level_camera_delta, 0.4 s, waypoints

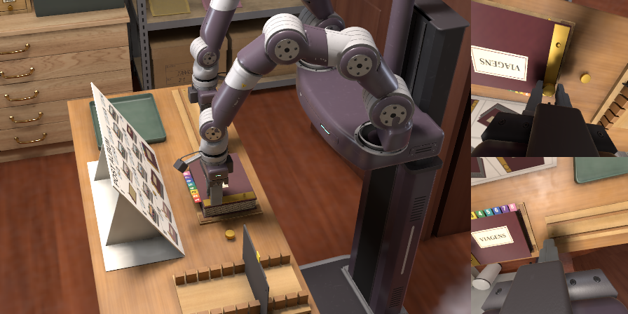R -63 1152 1576, 0 100 0, -27 0 96, 0. L -35 1199 1322, 1 100 0, 28 0 -96, 28. Base. Camera 2129, 1 63 78, 100 -2 0

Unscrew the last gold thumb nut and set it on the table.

R500500500500500500501 L500500500500500500488 B500500500
